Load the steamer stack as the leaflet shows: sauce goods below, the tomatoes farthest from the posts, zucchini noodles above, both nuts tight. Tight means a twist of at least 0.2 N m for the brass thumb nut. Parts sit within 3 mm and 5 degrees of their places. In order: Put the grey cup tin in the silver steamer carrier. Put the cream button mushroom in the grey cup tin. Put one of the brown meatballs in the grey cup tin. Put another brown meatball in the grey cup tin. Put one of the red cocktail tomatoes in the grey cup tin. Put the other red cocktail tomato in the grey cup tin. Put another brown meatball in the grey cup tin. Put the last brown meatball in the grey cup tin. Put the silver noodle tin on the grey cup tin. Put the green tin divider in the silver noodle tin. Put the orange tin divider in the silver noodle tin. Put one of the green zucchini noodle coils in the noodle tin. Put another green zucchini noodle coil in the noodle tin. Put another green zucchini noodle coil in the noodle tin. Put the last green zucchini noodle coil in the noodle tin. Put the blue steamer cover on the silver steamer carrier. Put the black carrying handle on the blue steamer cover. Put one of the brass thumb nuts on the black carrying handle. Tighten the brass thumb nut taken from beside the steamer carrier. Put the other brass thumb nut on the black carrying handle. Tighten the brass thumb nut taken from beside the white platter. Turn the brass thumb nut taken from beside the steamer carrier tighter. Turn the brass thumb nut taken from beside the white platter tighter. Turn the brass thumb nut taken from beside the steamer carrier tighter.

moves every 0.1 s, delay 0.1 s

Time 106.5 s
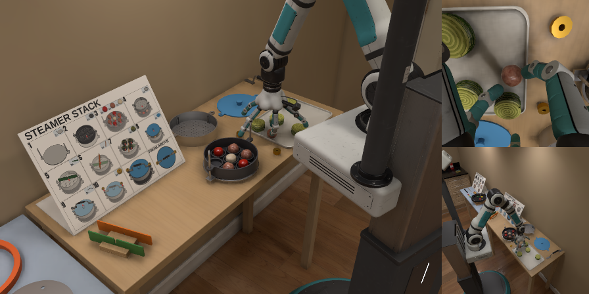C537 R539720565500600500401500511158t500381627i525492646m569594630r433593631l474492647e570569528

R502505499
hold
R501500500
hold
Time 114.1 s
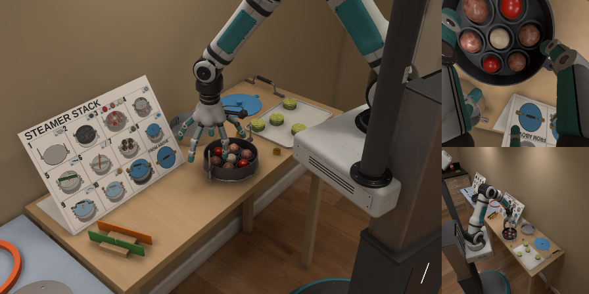C537 R490702526500600500406500465158t500398640i581474647m559582640r440582640l420474648e558565503

R494461521500497500500
R494464523500497500500m502503497l492497494
R493468525500497500500
R493474525
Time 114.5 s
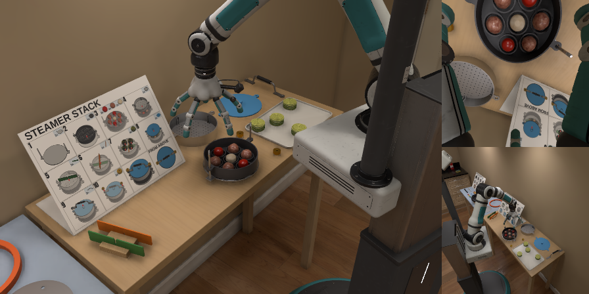C537 R487686535500600500408500461158t500392635i602467635m563587635r437587635l398467635e563563504

R493480525501498500500
R492487526501497500500
R492493527500498500500
R492500527500498500500
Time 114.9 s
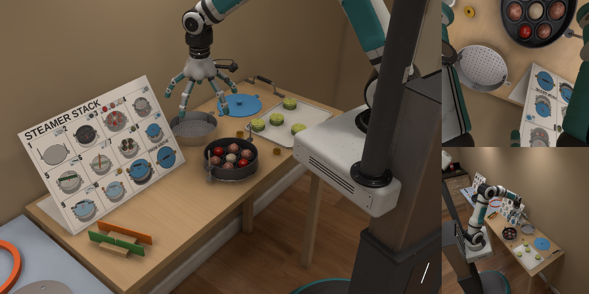C537 R483679547500600500409500458158t500392635i603467635m563587635r437587634l397466634e561565508

R492506527500498500500
R492512527500497500500
R493518526501497501500
R494525523501498501500
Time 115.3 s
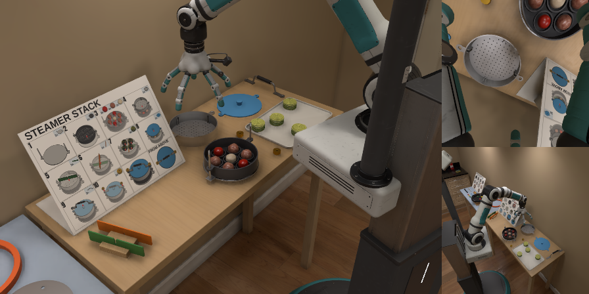C537 R478683559501600499411500454158t500392635i603467635m563587635r437587634l397466634e555571515

R495530521501498500500
R494535519500497500500
R495538517500497501500
R497537514501498501500
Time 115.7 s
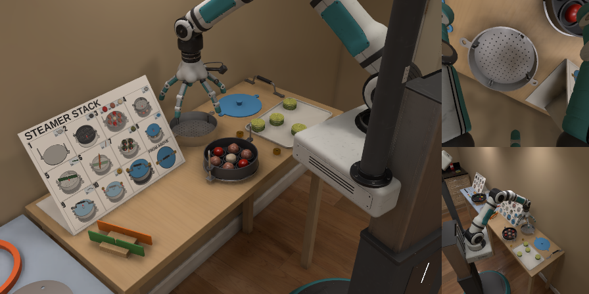C537 R475698568501600499413500451158t500392635i603467635m563587635r437587634l397466634e547582523

R498533511501498501500
R498528509
R499523507500499501500
R500517504
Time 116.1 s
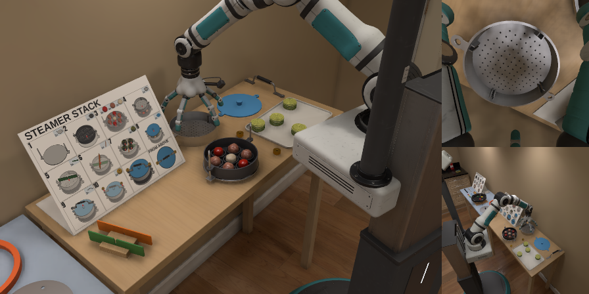C537 R473712573500600500414500448158t500392635i603467635m563587635r437587634l397466634e542590527

R501510502
R501504501501500500500
hold
hold
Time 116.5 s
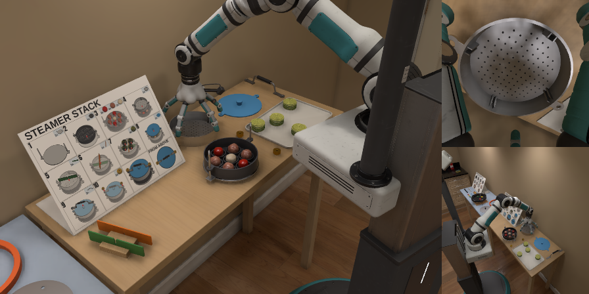C537 R473716574500600500415500448158t500392635i603467635m563587635r437587634l397466634e541592528

hold
R502504500t500506504i498501502m498497503r502497503l504501503
R502508500t500510506i494502504m496494505r504494505l507502505
R502510499t500512508i491503506m494492507r506492507l510503507
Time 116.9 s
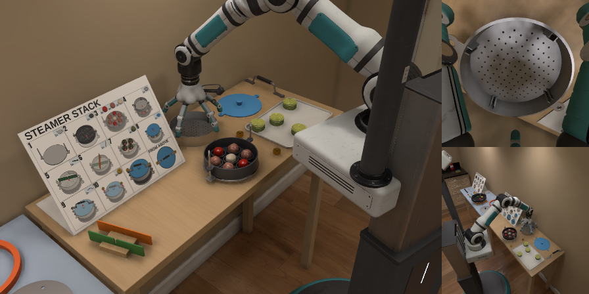C537 R473718574500600500415500448158t500395637i602467636m563586636r437586636l399467636e541593529

R501508499t500511508i489503508m493491508r507491508l511504508
R501504499t500509506i489503507m494491507r506491507l510503507
R502501500t500509504i490503507m493491506r506491506l510503506
R502499500t500503500i489504504m493490503r506491503l510503503
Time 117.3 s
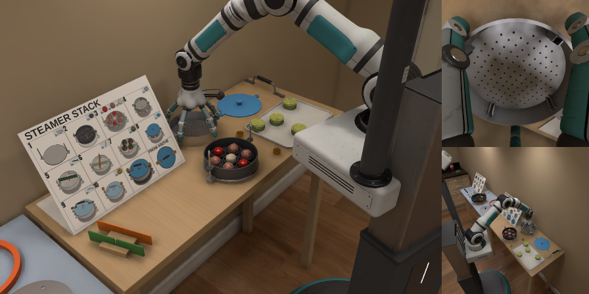C537 R473721574500600500415500448158t500407645i590470644m555577644r444577644l410471644e540594529

Rt500496497i496502501m499499500r500499500l504502501
Rt500502500i491503503m494491504r506493503l508503503
Rt500511504i482506506m489484507r512485507l518507507
Rt500517506i473509508m483476508r517477508l527509508
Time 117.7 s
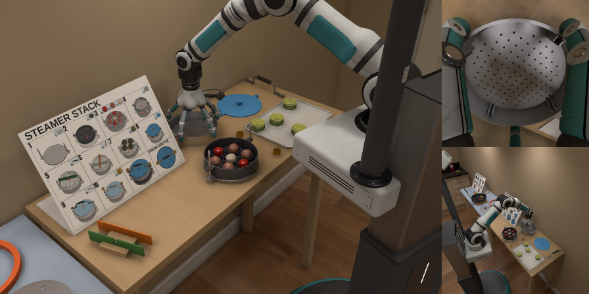C537 R473721574500600500415500448158t500407644i588471645m554575645r446574645l413471645e540594529

Rt500515505
R502497499i474510507
R502493498
R504486496
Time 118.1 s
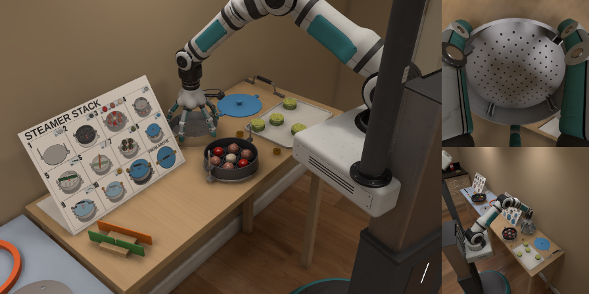C537 R474720574500600500415500448158t500409645i587471645m553574646r446573646l414471646e540594529

R506478493
R508471490
R510466486
R512465484
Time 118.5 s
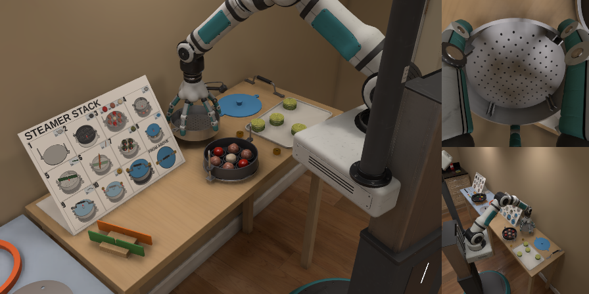C537 R476709569500600501414500448158t500409645i587471645m553574646r446573646l414471646e545584524

R512468483
R513472482
R514476480
R516481478
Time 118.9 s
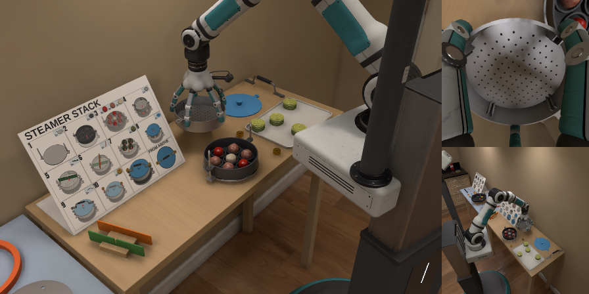C537 R482697561500600501415500448158t500409645i587471645m553574646r446573646l414471646e553574518

R518486475
R520491472
R521494470
R523497467
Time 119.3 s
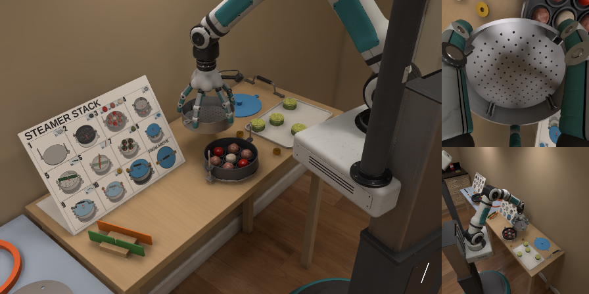C537 R490693549500600501415500448158t500409645i587471645m553574646r446573646l414471646e560566511

R526500464
R526502464
R523504467
R519505473
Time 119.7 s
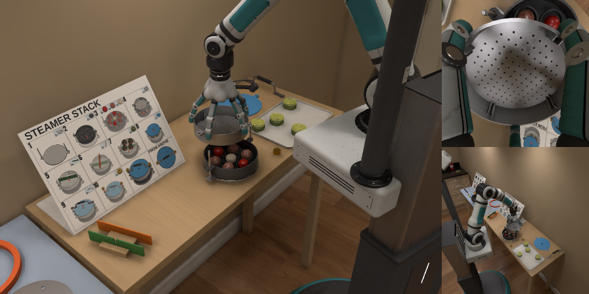C537 R500695534500600501415500448158t500409645i587471645m553574646r446573646l414471646e567560503

R516506479
R512507484
R508506490i474511507l525510507
R504504495
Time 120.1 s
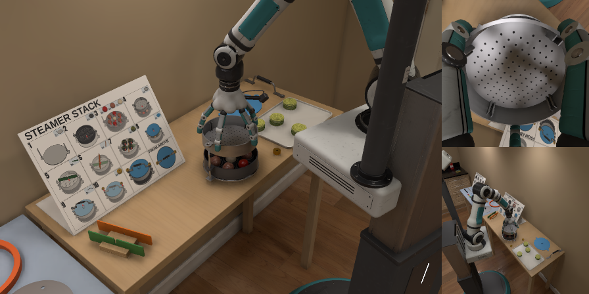C537 R505698527500600501415500448158t500409645i587471645m553574646r446573646l414471646e568559501

hold
R502499500
hold
hold
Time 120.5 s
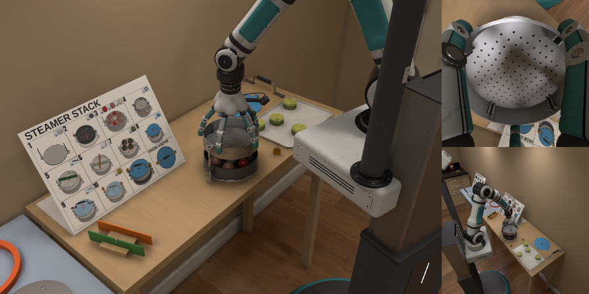C537 R505699527500600500415500448158t500409645i587471645m553574645r446573646l414471646e568559501

R501499499
R501500499
R501501500
R501502500
R501501500
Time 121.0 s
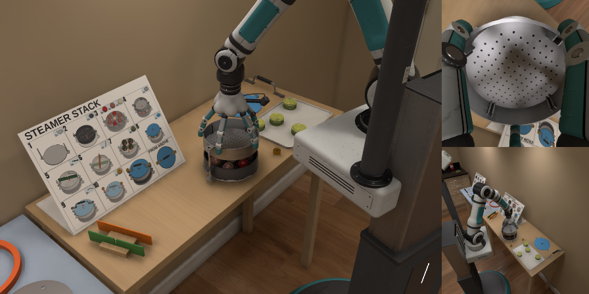C537 R505700527500600500415500448158t500409645i587471645m553574645r446573646l414471646e567560501

R501500500
R502501500
R502503500t500514504i474512507r516480506
R501503499
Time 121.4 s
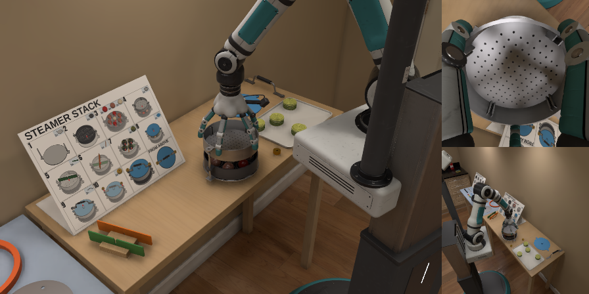C537 R505701527500600500415500448158t500409645i587471645m553574645r446573646l414471646e566560502

R501503499
R502505500
R502508500
R501508500
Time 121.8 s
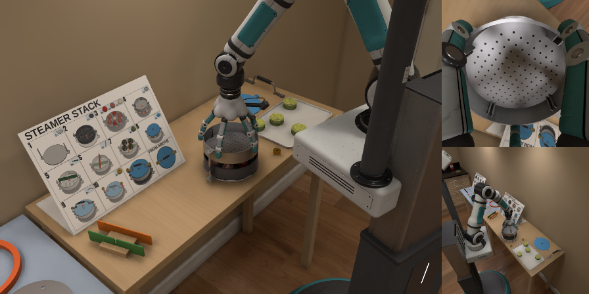C537 R505704527500600500415500448158t500409645i587471645m553574645r446573646l414471646e564562503

R501507500
R502506499
R502503499
R501501500
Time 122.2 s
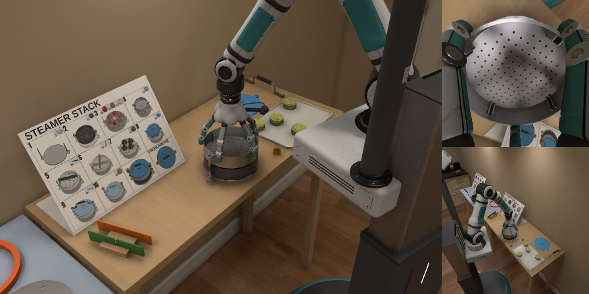C537 R505707527500600500415500448158t500409645i587471645m553574645r446573646l414471646e562563503

R501499500
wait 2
Rt500507502i487506504m492489504r508490504l512505504
Rt500501500i500500501m500500501r500500501l500500501
R502498500t500499500i501500500m500501500r500501500l499500500
R502497500
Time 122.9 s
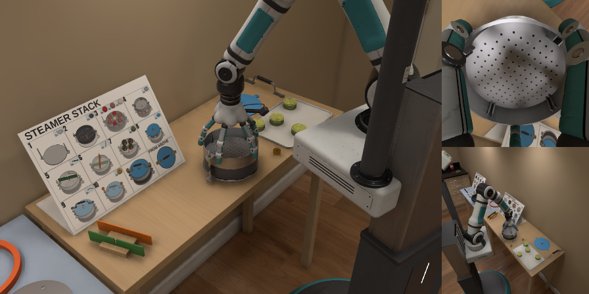C537 R505708527500600500415500448158t500408645i589471645m555576645r445575645l412471645e562563503

R501494500t500499500i499500500m500499500r500499500
R501489500t500499500i501500500m501500500r499500500l500500499
R501484499t500495497i504499497m503503497r497503497l496499497
R502481499t500494496i507498496m504505496r496506496l493498496
